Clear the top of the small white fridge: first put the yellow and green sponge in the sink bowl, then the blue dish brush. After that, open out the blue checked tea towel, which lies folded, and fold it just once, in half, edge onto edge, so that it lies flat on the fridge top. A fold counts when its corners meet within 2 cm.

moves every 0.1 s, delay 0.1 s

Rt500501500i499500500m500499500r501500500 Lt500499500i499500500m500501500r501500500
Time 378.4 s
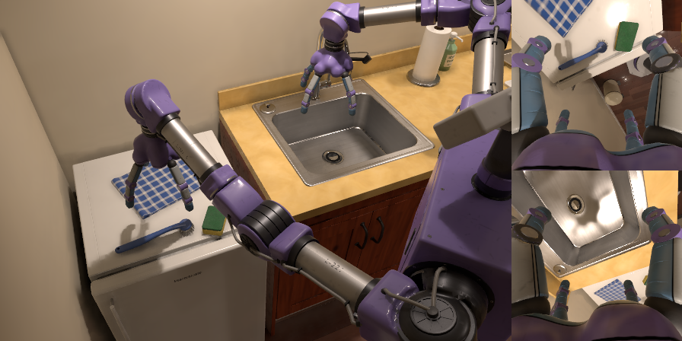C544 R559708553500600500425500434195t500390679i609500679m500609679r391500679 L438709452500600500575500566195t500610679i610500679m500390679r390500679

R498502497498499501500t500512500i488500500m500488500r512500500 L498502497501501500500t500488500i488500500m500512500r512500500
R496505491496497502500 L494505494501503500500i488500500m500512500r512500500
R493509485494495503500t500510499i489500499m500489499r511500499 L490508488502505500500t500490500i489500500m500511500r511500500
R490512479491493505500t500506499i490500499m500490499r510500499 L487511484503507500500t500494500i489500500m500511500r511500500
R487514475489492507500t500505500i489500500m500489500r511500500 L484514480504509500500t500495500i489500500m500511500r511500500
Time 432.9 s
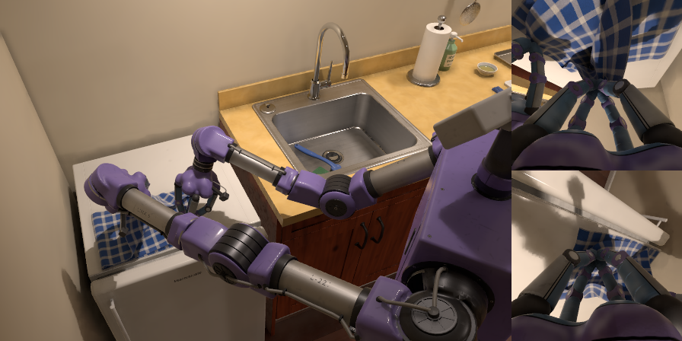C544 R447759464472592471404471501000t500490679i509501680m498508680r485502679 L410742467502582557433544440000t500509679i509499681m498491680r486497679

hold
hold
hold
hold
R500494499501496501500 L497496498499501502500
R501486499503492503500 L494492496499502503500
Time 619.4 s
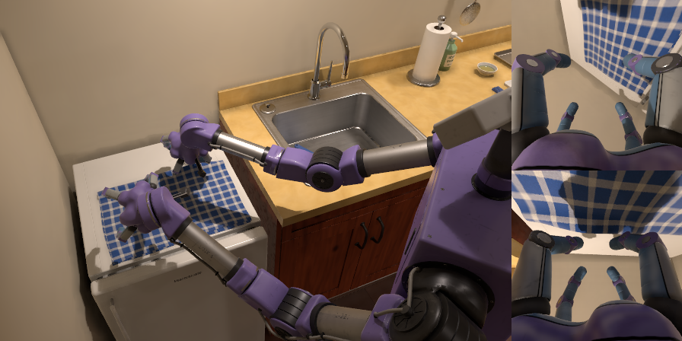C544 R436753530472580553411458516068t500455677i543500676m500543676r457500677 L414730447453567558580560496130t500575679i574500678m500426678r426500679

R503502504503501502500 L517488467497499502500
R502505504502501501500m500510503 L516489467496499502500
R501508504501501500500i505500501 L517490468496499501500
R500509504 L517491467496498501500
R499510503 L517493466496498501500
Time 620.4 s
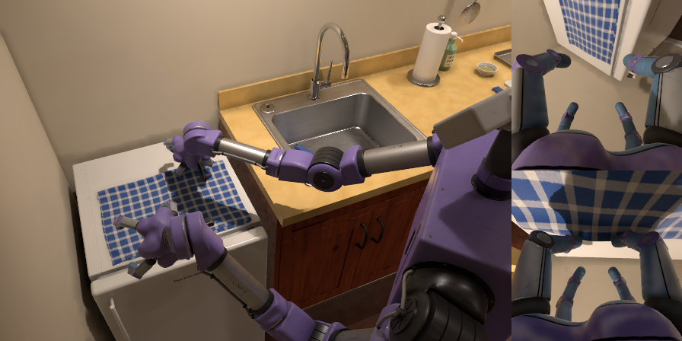C544 R436759534472578556412456517079t500451679i550500679m500549679r451500679 L431721412446569547576564493130t500575679i574500678m500426678r426500679

R499508503 L511498481497499501500
R499507503 L506500490
R499505503 L502500496
R499503501
R500501500
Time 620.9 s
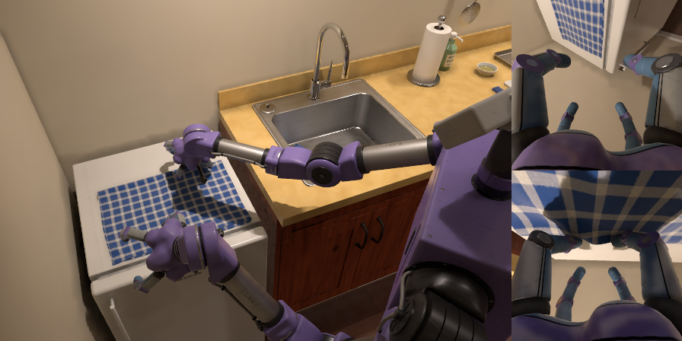C544 R436763535472578556412456517079t500451679i550500679m500549679r451500679 L436720403444570544575565492130t500575679i574500678m500426678r426500679

R500497500
R500492500
R501488499
R501484497
R502481494
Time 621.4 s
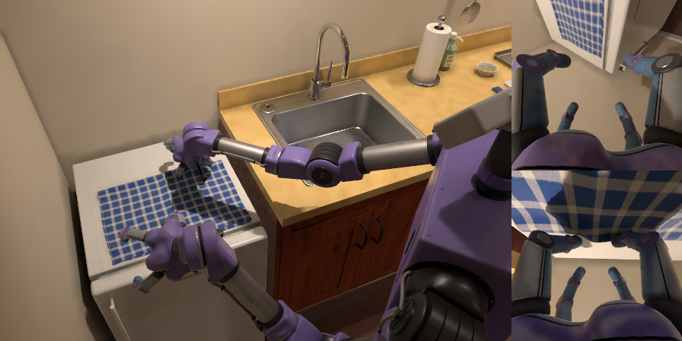C544 R436760535471578556412456517079t500451679i550500679m500549679r451500679 L436720403444570544575565492130t500575679i574500678m500426678r426500679

R502479493
R503481493
R502484494
R502491497
hold
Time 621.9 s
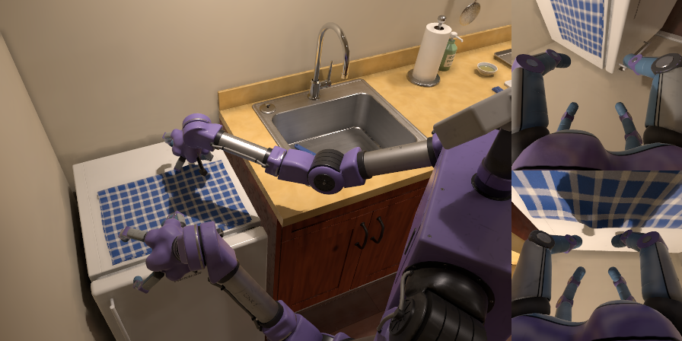C544 R437750532471578556412456516079t500451679i550500679m500549679r451500679 L436720403444570544575565492130t500575679i574500678m500426678r426500679

hold
hold
R504504506500497500500
R509509511500493500500
R513513516499491500500
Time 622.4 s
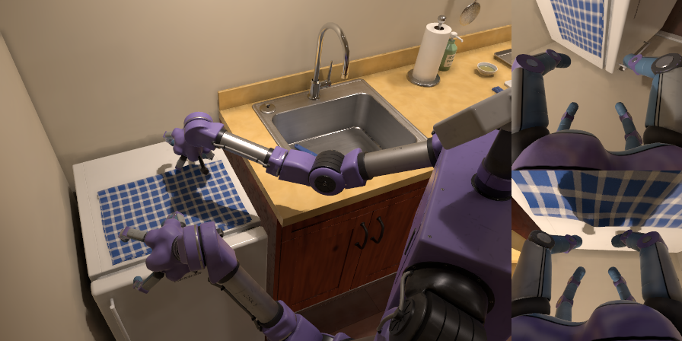C544 R438751533470578555411456514079t500451679i550500679m500549679r451500679 L436720403444570544575565492130t500575679i574500678m500426678r426500679

R513512516499491500500
R510513514499493500500
R506513509499495500500
R502512506
R500511504
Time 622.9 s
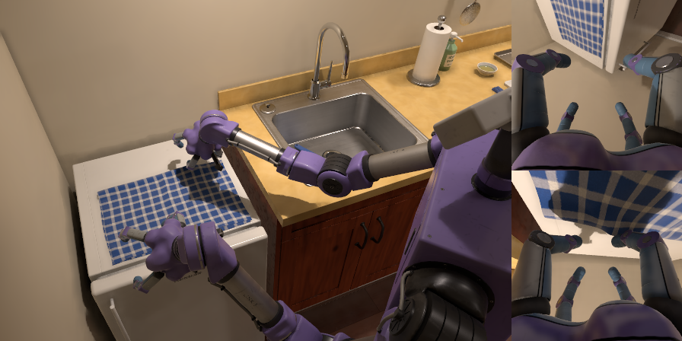C544 R443757540463579550410456503079t500451679i550500679m500549679r451500679 L436720403444570544575565492130t500575679i574500678m500426678r426500679

R499510503
R499509503
R499509503
R499508502
R499505501
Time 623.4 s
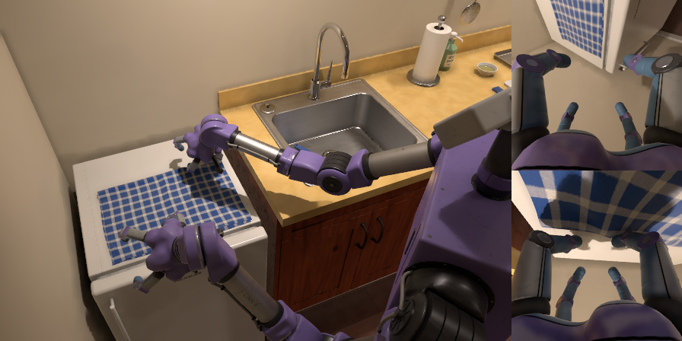C544 R443763541463579550410456503079t500451679i550500679m500549679r451500679 L436720403444570544575565492130t500575679i574500678m500426678r426500679

R500501500
R500494500
R500489499
R502482496
R504478492
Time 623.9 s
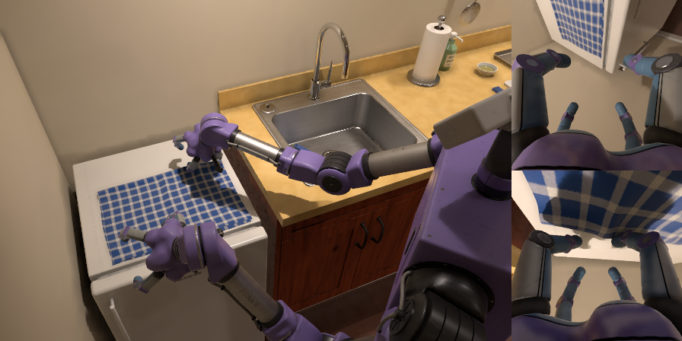C544 R442760541463579550410456503079t500451679i550500679m500549679r451500679 L436720403444570544575565492130t500575679i574500678m500426678r426500679

R505475488
R505474486
R504476487
R503482490
R502491495
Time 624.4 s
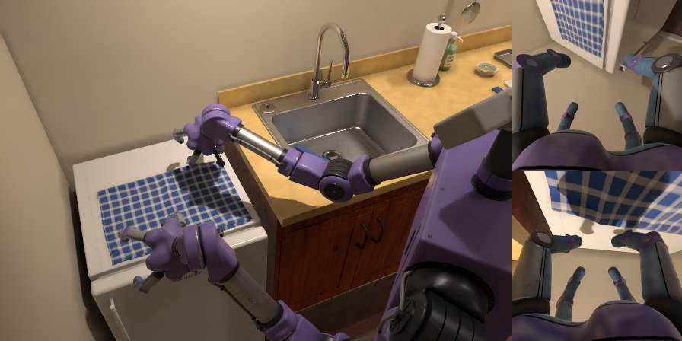C544 R445747535463579550410456503079t500451679i550500679m500549679r451500679 L436720403444570544575565492130t500575679i574500678m500426678r426500679

hold
R500500500
hold
R501499499
R504497493498499500500
R509493486496498501500
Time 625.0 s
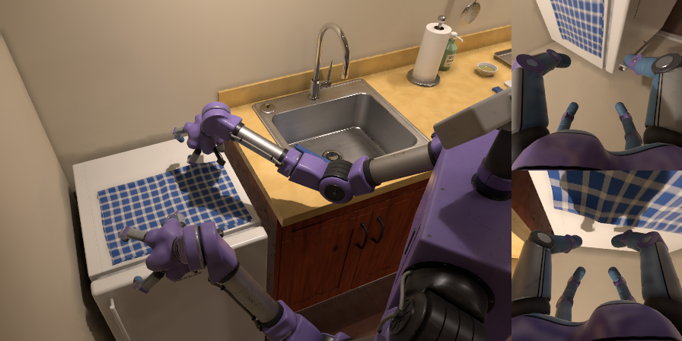C544 R446746534463579549410456503079t500451679i550500679m500549679r451500679 L436720403444570544575565492130t500575679i574500678m500426678r426500679

R515489478494496502500
R520487472493495503500
R524485468492494503500
R526484466491493503500
R527484465491492504500
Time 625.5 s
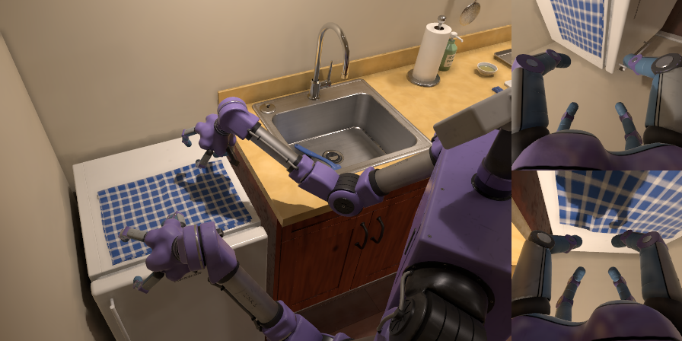C544 R455739520456582537412452501079t500450679i550500679m500550679r451500679 L436720403444570544575565492130t500575679i574500678m500426678r426500679

R527484464491492504500
R528485464491492503500
R528486464491492503500
R527488463491492503500
R527489462491492503500
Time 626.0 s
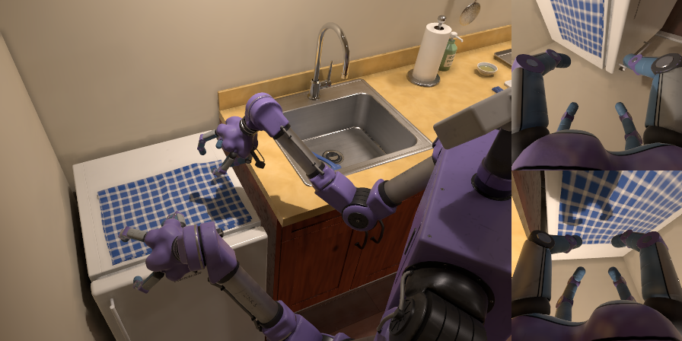C544 R470731500445582518417445496079t500450679i550500679m500550679r451500679 L436720403444570544575565492130t500575679i574500678m500426678r426500679

R527491462491492503500
R528492462492491504500
R528493462491491503500
R528495462491491503500
R528497462490490503500
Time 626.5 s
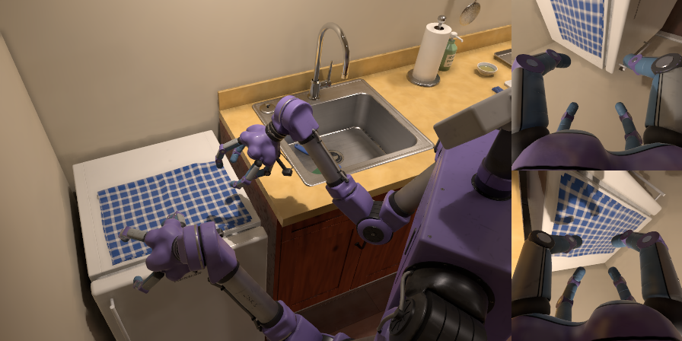C544 R485725479438578498422438493079t500450679i550500679m500550679r451500679 L436720403444570544575565492130t500575679i574500678m500426678r426500679

R528498461490490502500
R526499465491491501500
R523499469492492501500
R518499476493493501500
R513500482495494501500
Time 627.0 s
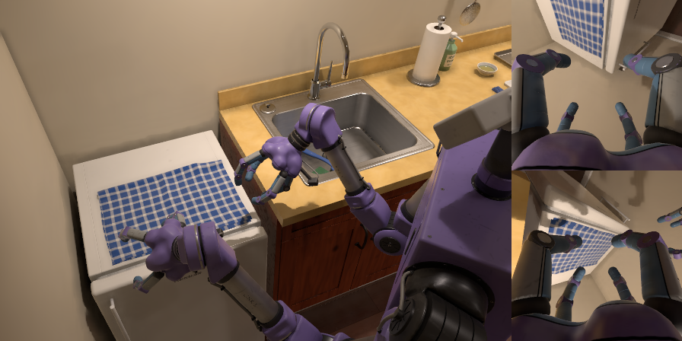C544 R498724460436574478426433491079t500450679i550500679m500550679r451500679 L436720403444570544575565492130t500575679i574500678m500426678r426500679

R506500490497497500500
hold
R500500500499499499500
hold
hold
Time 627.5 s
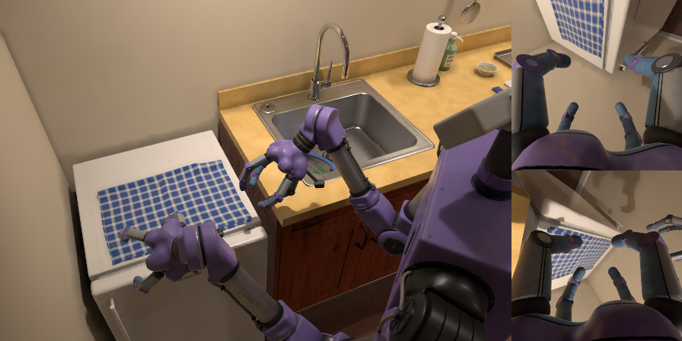C544 R501724457437573473426433491079t500450679i550500679m500550679r451500679 L436720403444570544575565492130t500575679i574500678m500426678r426500679

hold
hold
hold
hold
hold
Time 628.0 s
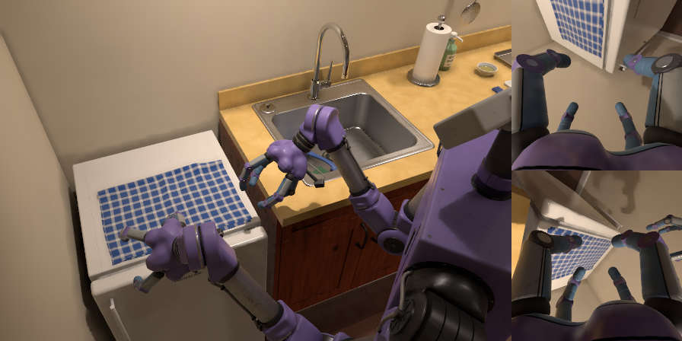C544 R501724457437573473426433491079t500450679i550500679m500550679r451500679 L436720403444570544575565492130t500575679i574500678m500426678r426500679

hold
hold
hold
hold
hold
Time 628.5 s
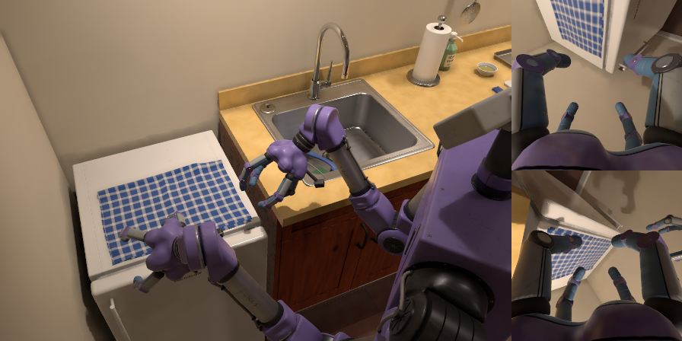C544 R501724457437573473426433491079t500450679i550500679m500550679r451500679 L436720403444570544575565492130t500575679i574500678m500426678r426500679

done
